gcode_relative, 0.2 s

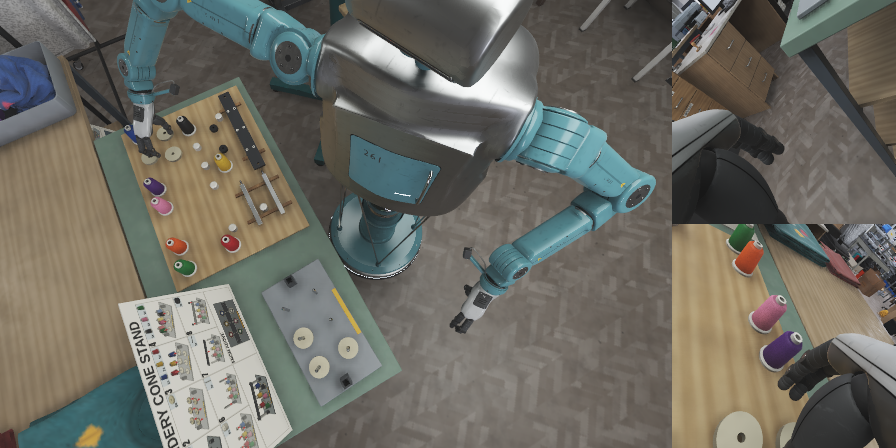R 214 -692 85, 0 0 -100, 100 7 0, 69, tips 15 5 125, 21 89 126, 4 89 126. L 294 325 -14, 0 0 -100, -100 0 0, 96, tips 15 12 123, 21 -106 124, 4 -106 125. Base. Camera 477 44 928, -27 -15 -95, -41 91 -3

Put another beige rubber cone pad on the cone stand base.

T1 G91 G1 X1.0 Y1.0 Z-18.0 A0.0 B0.0 C0.0 S69.4
